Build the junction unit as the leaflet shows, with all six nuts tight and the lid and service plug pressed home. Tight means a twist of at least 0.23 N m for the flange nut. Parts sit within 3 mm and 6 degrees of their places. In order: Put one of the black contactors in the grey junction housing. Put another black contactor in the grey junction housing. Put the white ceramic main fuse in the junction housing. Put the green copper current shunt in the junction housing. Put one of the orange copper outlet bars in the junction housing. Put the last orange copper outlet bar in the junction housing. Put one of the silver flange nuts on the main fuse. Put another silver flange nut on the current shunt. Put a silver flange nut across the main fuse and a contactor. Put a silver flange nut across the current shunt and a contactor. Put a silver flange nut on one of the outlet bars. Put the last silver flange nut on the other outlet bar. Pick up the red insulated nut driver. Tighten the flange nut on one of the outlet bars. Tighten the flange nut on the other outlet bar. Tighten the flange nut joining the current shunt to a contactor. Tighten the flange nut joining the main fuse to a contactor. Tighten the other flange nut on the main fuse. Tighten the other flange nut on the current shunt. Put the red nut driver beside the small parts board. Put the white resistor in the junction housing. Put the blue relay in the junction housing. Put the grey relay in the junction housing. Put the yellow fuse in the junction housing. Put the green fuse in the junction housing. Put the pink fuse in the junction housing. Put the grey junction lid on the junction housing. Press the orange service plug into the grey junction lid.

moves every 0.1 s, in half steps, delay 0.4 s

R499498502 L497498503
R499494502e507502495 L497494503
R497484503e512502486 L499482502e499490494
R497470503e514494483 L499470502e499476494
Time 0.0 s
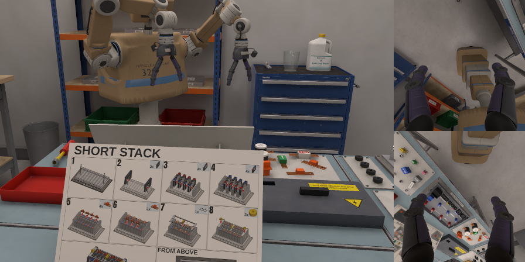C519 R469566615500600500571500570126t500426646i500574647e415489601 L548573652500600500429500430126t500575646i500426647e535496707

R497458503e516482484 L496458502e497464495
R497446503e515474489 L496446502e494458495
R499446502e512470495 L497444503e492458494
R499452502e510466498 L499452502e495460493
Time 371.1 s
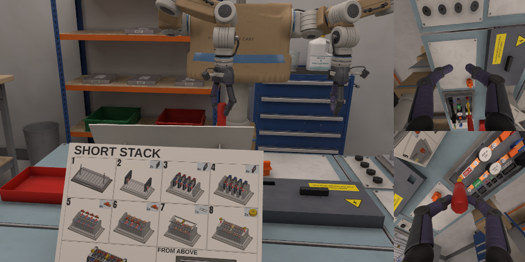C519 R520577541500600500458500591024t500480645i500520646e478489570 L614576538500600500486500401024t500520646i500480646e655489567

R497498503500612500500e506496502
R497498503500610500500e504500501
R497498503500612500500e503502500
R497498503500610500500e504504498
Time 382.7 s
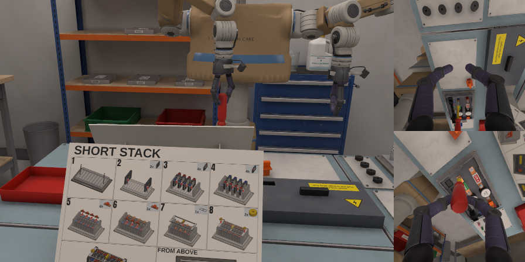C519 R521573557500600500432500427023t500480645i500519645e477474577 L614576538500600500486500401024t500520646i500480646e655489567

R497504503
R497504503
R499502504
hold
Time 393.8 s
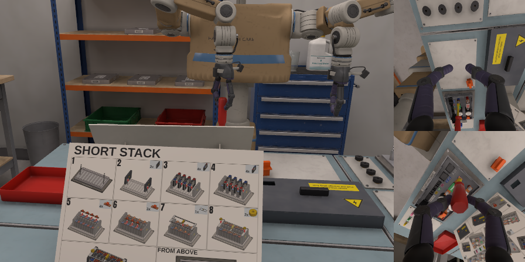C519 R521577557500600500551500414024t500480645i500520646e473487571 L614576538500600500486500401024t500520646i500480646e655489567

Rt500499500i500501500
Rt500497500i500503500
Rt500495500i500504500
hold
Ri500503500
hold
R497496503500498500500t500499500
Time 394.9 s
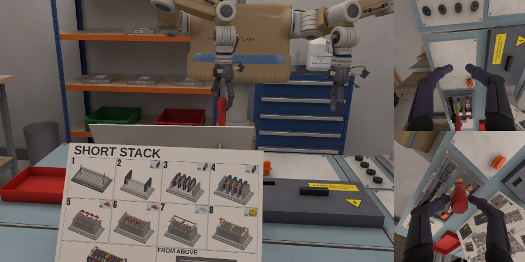C519 R521577557500600500551500414036t500473646i500526646e473487571 L614576538500600500486500401024t500520646i500480646e655489567

R497498503501390498500
R497498503501384498500
R499498502498386499500e512478510
R499496502498388499500
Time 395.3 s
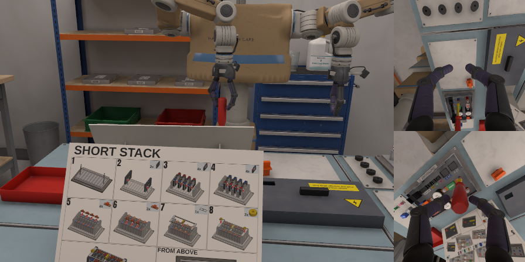C519 R521577557500600500578500438037t500473646i500527646e474486571 L614576538500600500486500401024t500520646i500480646e655489567

R497496503500388500500
R497498503500386500500
R497498503500388500500e514480512
R497496503500386500500
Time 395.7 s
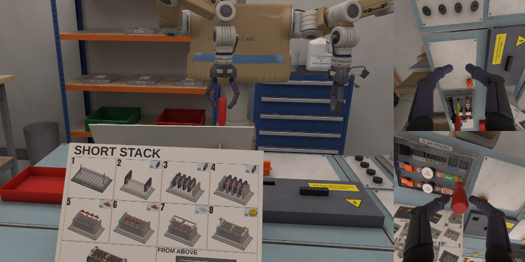C519 R522577557500600500596500529037t500473646i500527646e476480574 L614576538500600500486500401024t500520646i500480646e655489567

R497496503500388500500
R499498502500386500500
R497498503500386500500
R497498503501388498500
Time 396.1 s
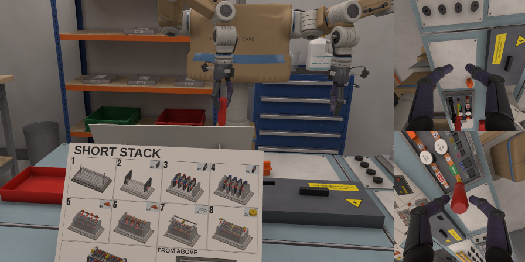C519 R521577557500600500541500591037t500473646i500527646e479475576 L614576538500600500486500401024t500520646i500480646e655489567

R497496503501386498500e506494505
R497498503498388499500e501502498
R497498503498386499500e500504497
R499498502500384500500e500504497
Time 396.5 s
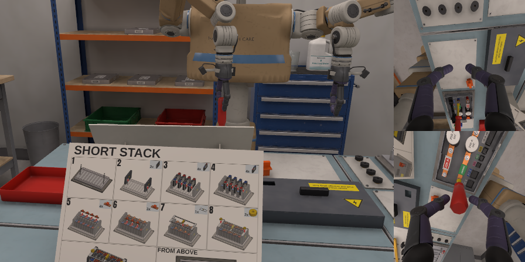C519 R521577557500600501458499591037t500473646i500527646e481472578 L614576538500600500486500401024t500520646i500480646e655489567

R499498502500388500500e500506497
R499498504500384500500
R499498504500384500500e501502498
R497496503500388500500
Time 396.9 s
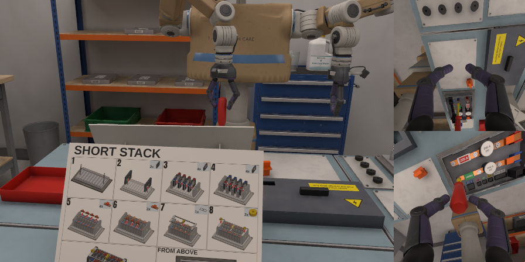C519 R521577557500600500404500530037t500473646i500527646e481472578 L614576538500600500486500401024t500520646i500480646e655489567

R496498502500386500500e495504496
R497498503500384500500
R497498503501388498500
R497496503500396500500
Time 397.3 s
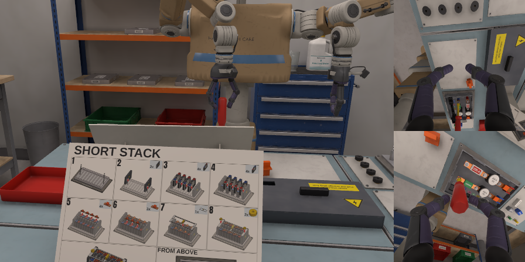C519 R521577557500600500415500448037t500473646i500527646e482472579 L614576538500600500486500401024t500520646i500480646e655489567

R497496503500434500500
hold
R499498502
hold
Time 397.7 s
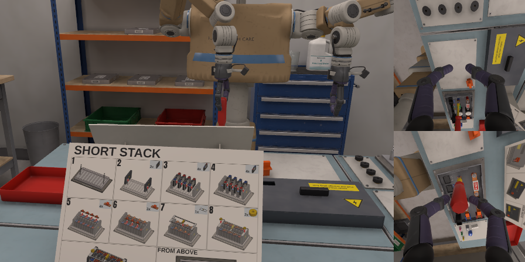C519 R521577557500600500482500402037t500473646i500527646e483470580 L614576538500600500486500401024t500520646i500480646e655489567

Rt500504500i500496500
hold
Rt500504500i500496500
R499498502498510499500t500504500i500496500
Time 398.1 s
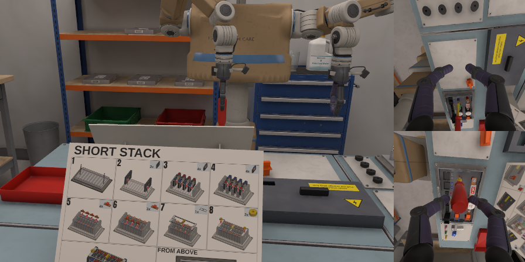C519 R521577557500600500492500400037t500473646i500527646e483470580 L614576538500600500486500401024t500520646i500480646e655489567

R499498502498528499500t500507498i500489497
R497498503500564500500t500502500i500497500
R497498503500598500500t500510497i500484495
R499498504500612500500t500520492i500471487
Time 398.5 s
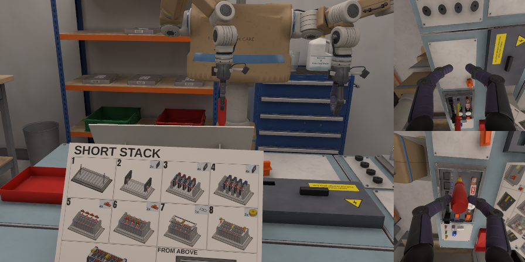C519 R522577557500600500489500401029t500477646i500523646e483470580 L614576538500600500486500401024t500520646i500480646e655489567

R500498503500612500500t500523490i500467484
R499498502500616500500t500519492i500473487
R497498503500616500500t500517494i500475490
R497498503499616502500t500515495i500478492e493518489
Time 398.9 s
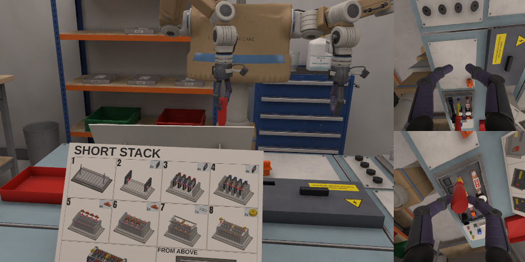C519 R522577557500600500433500426024t500479646i500520646e480473578 L614576538500600500486500401024t500520646i500480646e655489567

R499498504499614502500t500514495i500480492
R499498504500614500500t500513495i500482493
R497498503500616500500t500511496i500484494
R497498503500614500500t500510497i500486495
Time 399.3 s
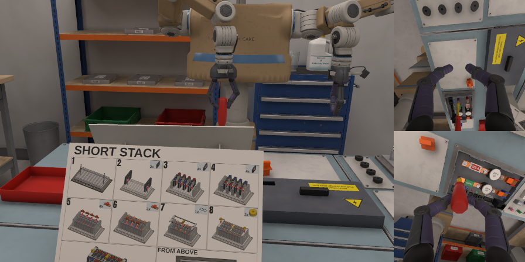C519 R521577557500600500400500502024t500480646i500520646e477477575 L614576538500600500486500401024t500520646i500480646e655489567

R499498504500614500500t500509497e496518492
R500498503499614502500i500487495
R499498504499614502500i500487496
R497500503500616500500t500509497
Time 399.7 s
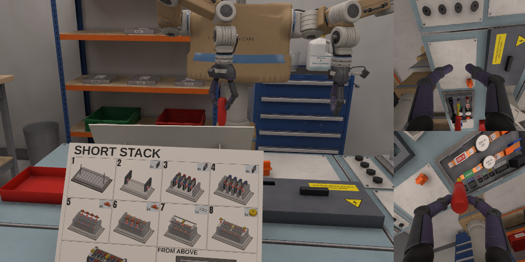C519 R522577557500600500436500577024t500480646i500520646e475482573 L614576538500600500486500401024t500520646i500480646e655489567

R497500503500616500500e498512496
R497498503500616500500e503502500
R497498503500614500500e503502500
R497498503500616500500e503502500
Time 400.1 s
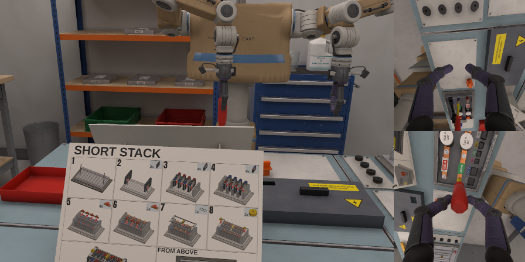C519 R522577557500600500516500599025t500479646i500521646e474486571 L614576538500600500486500401024t500520646i500480646e655488567

R497498503500614500500
R497498503500614500500e503500500
R497498503500616500500
R499498504500616500500e504498501
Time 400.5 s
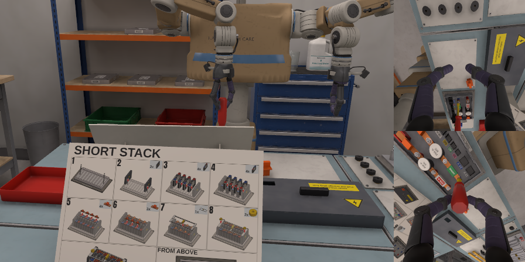C519 R522577557500600500586500552025t500479646i500521646e474486571 L614576538500600500486500401024t500520646i500480646e655489567

R499498504500614500500
R497498503500614500500e498512496
R499498502498608499500e500500500
R499500502498566499500
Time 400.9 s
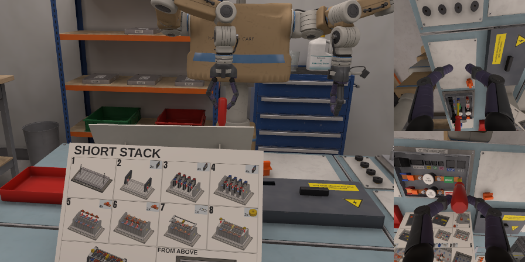C519 R522577557500600501598500479025t500480646i500521646e473487571 L614576538500600500486500401024t500520646i500480646e655488567

R497498503500524500500
R497498503
hold
hold
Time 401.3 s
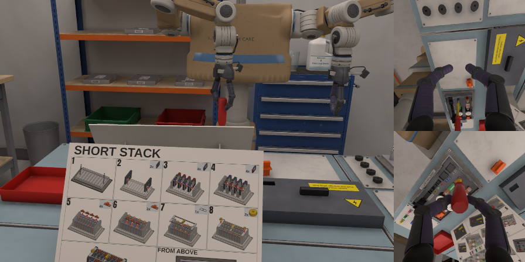C519 R522577557500600500552500414025t500480646i500521646e473487571 L614576538500600500486500401024t500520646i500480646e655489567

hold
Rt500504499i500493498
Rt500501500i500499500
Rt500498500i500502500
Rt500496500i500504500
Rt500494500i500505500
Rt500495500i500505500
Ri500503500
hold
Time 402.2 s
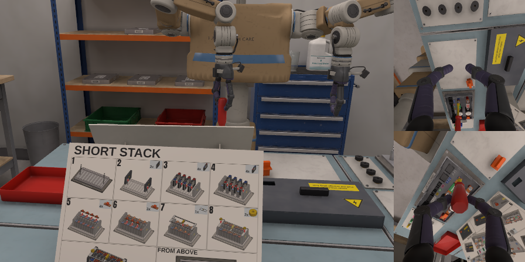C519 R522577557500600500551500414028t500478646i500522647e473487571 L614576538500600500486500401024t500520646i500480646e655489567

R499496504500492500500
R497498503500478500500e505490504
R497498503500450500500
R497498503500416500500
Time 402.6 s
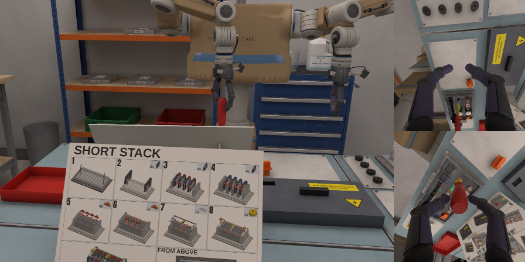C519 R522577557500600500551500414038t500472646i500527647e473487571 L614576538500600500486500401024t500520646i500480646e655489567

R497498503498394499500
R497498503500390500500
R497496503500390500500e512476510
R497496503500390500500
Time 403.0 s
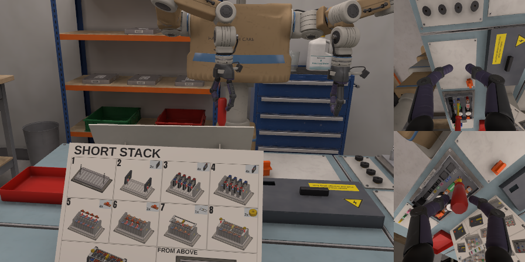C519 R522577557500600500572500431038t500472646i500527647e474485572 L614576538500600500486500401024t500520646i500480646e655489567

R497498503500388500500
R497498503500388500500
R499496502501388498500e514480512
R497498503500388500500
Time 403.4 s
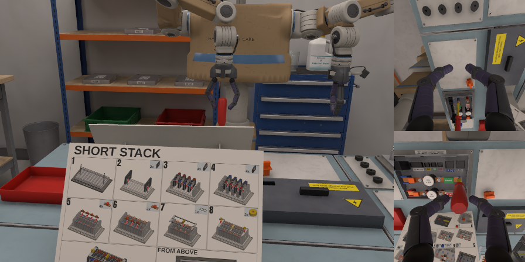C519 R522577557500600500600500495038t500472646i500527647e475482573 L614576538500600500486500401024t500520646i500480646e655489567

R497498503500388500500
R497496503500388500500
R497496503500390500500e515482513
R497498503500388500500e510490506
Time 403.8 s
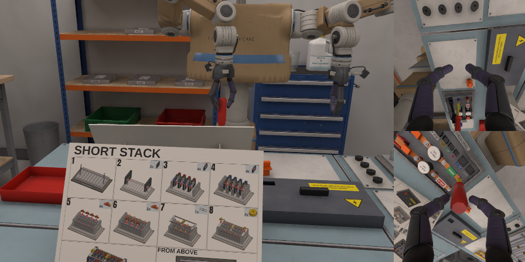C519 R522577557500600501563500578038t500472646i500527647e479476576 L614576538500600500486500401024t500520646i500480646e655489567

R499498502500388500500
R499498502501390498500e500502500
R497498503500386497500
R497498503498388499500e497504497
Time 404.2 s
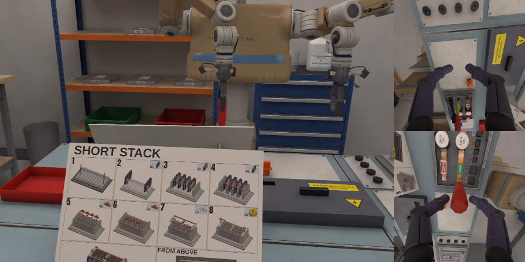C519 R522577557499600500484500599038t500472646i500527647e481473578 L614576538500600500486500401024t500520646i500480646e655489567

R497496503500388500500
R497498503500390500500e500504497
R497498503500388500500
R497498503500390500500e500504497
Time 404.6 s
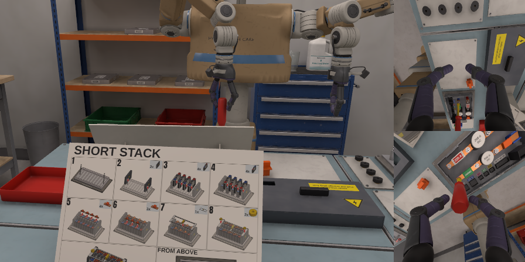C519 R522577557500600500416500554038t500472646i500527647e481472578 L614576538500600500486500401024t500520646i500480646e655489567

R499498502500390500500e497506495
R499498502500390500500e498504496
R497498503500386500500
R497498503500388500500
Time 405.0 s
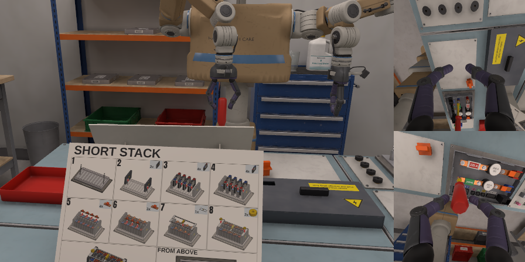C519 R521577557499600500403499474038t500472646i500527647e481472579 L614576538500600500486500401024t500520646i500480646e655489567

R497496503500412500500
R497496503501460498500
R497498503501490498500
hold
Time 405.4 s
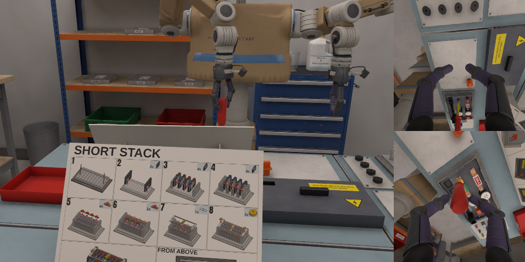C519 R522577557500600500454500411038t500472646i500527647e483471579 L614576538500600500486500401024t500520646i500480646e655488566

hold
Rt500505500i500495500
R499496504498502499500
R499496504498512499500t500505500i500495500
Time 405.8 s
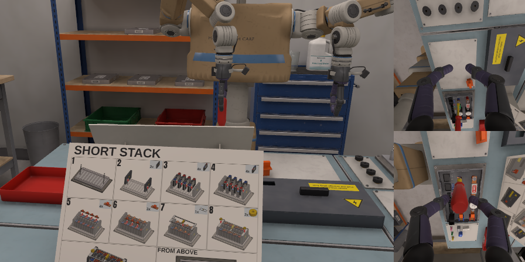C519 R522577557500600500482500402038t500472646i500527647e483470580 L614576538500600500486500401024t500520646i500480646e655488566

R497498503500528500500t500501500i500498500
R497500503500562500500t500508497i500488496
R497498503499596502500t500518494i500474490
R497498503499610502500t500525489i500465483
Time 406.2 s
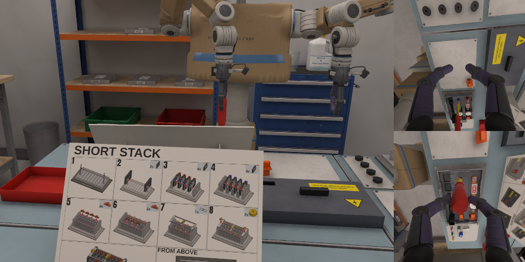C519 R522577557501600500478500403029t500477646i500523647e482470580 L614576538500600500486500401024t500520646i500480646e655488567

R497498503500612500500t500523490i500468484
R499498502500612500500t500521491i500470486e491518490
R500498503500614500500t500519493i500472488
R499498504500612500500t500517493i500474489
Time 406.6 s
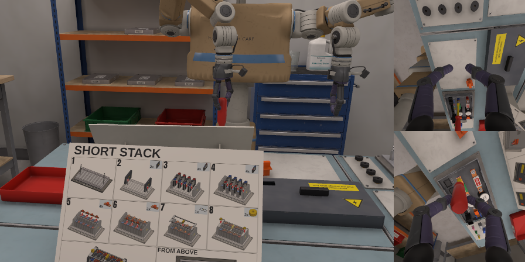C519 R522577557500600500425500434024t500480645i500520646e480473577 L614576538500600500486500401024t500520646i500480646e655488566

R497498503500610500500t500517494i500475490
R497498503500612500500t500516494i500476490
R499498504499614502500i500477491
R499498504499612502500t500515494i500478491e499518492
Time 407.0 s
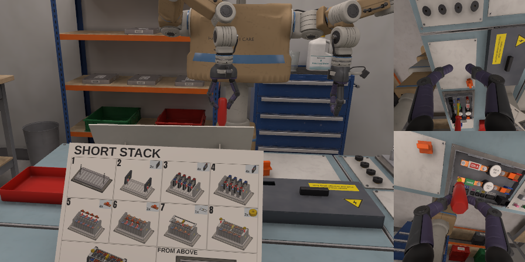C519 R522577557500600500401500511024t500480645i500520646e477478575 L614576538500600500486500401024t500520646i500480646e655489567

R497498503500612500500t500514495i500479492
R497498503500614500500
R499498504500612500500
R499498504500610500500
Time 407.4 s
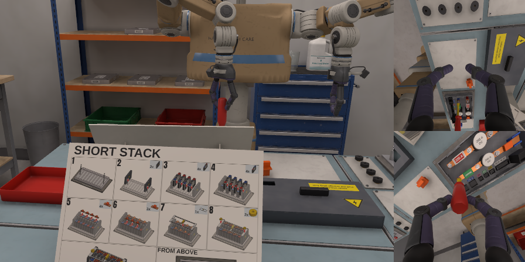C519 R522577557500600500442500581024t500480645i500520646e475482573 L614576538500600500486500401024t500520646i500480646e655489567

R497498503500612500500e498512496
R497498503500612500500e504498501
R500498503500612500500
R497498503500612500500e503502500
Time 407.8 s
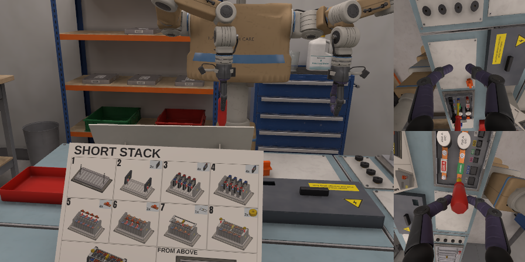C519 R522577557500600500522500598024t500479645i500520646e473487571 L614576538500600500486500401024t500520646i500480646e655489567

R497498503500610500500
R497498503500612500500t500513495i500480492e500500500
R497498503500612500500e500498500
R497498503500612500500e501502498
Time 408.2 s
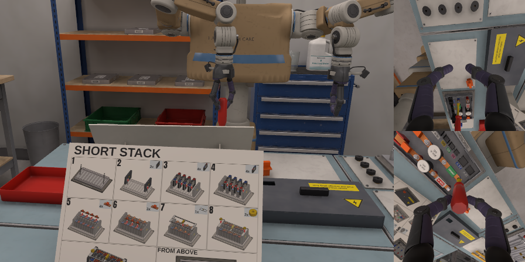C519 R522577557500600500587500549024t500479645i500520646e473487571 L614576538500600500486500401024t500520646i500480646e655489567

R497498503500612500500e500500500
R499498502498612499500
R499498504500602500500
R499498504500566500500
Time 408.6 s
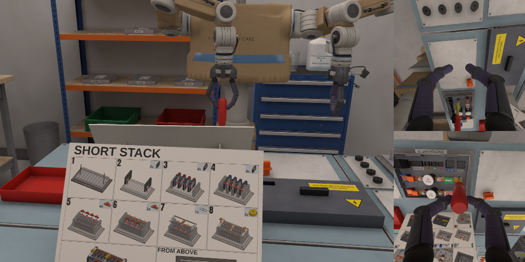C519 R521577557500600500595500468024t500479645i500520646e473487571 L614576538500600500486500401024t500520646i500480646e655488567

Re503500500
R497498503
R497498503500500500500
Rt500511497i500484495
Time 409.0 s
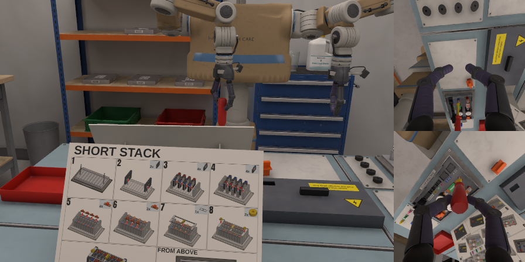C519 R522577557500600500554500416024t500479645i500520646e473489570 L614576538500600500486500401024t500520646i500480646e655489567

Rt500504499i500494499
Rt500499500i500501500
Rt500497500i500503500
Rt500496500i500504500
hold
Rt500498500i500503500
Rt500498500
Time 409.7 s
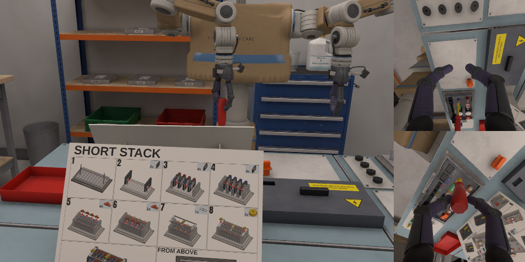C519 R522577557500600500550500414028t500477646i500522646e473489570 L614576538500600500486500401024t500520646i500480646e655489567

R497496503500498500500i500502500
R497496503500484500500
R497498503498466499500t500499500
R497498503498432499500
R497498503500402500500
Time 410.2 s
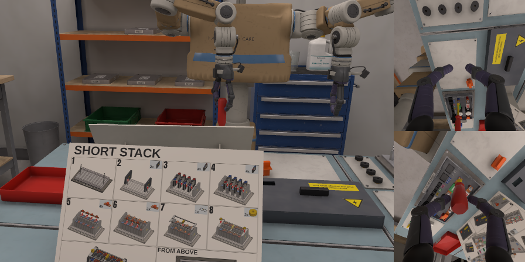C519 R522577557500600500551500414035t500474646i500526646e473489570 L614576538500600500486500401024t500520646i500480646e655489567

R497498503500388500500e511476509
R499498502500386500500
R497498503500388500500
R499496502500386500500
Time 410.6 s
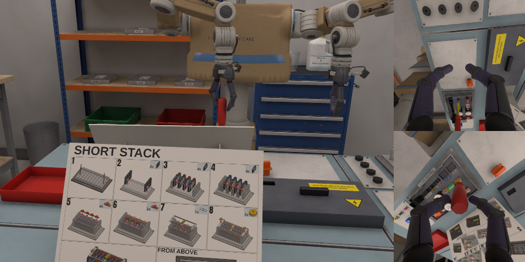C519 R521577557500600500579500438037t500473646i500527646e473487571 L614576538500600500486500401024t500520646i500480646e655489567

R497496503500386500500
R497498503500384500500e514478512
R497498503500388500500
R497496503500386500500
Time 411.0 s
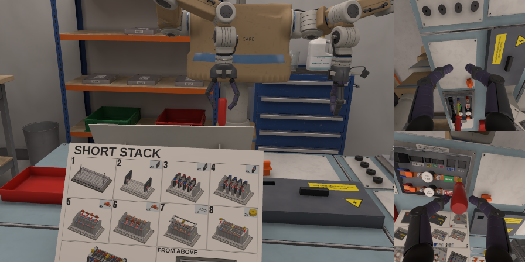C519 R521577557500600500598500517038t500473646i500527646e475482573 L614576538500600500486500401024t500520646i500480646e655489567

R499496504500386500500
R497498503500388500500e517480511
R497498503500386500500
R499498502501386498500
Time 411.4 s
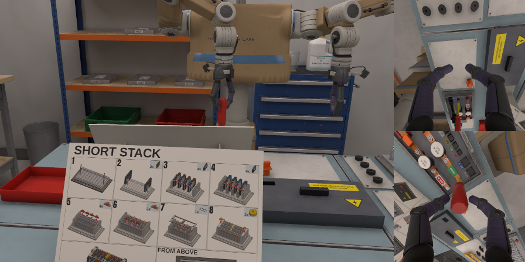C519 R522577557500600500551500586038t500473646i500527646e478478575 L614576538500600500486500401024t500520646i500480646e655489567

R499498502501386498500
R497496503498384499500e506494505
R497496503498386499500e500502500
R497498503500388500500
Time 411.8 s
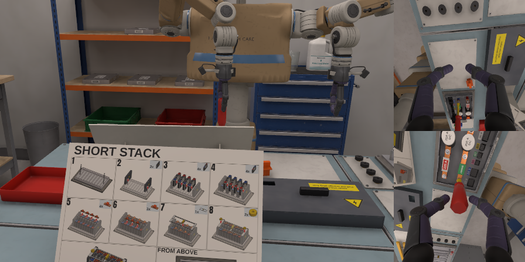C519 R522577557499600500470500595038t500473646i500527646e481474577 L614576538500600500486500401024t500520646i500480646e655489567

R497498503500388500500e500504497
R497498503500388500500
R497498503500388500500e500504497
R497498503500386500500
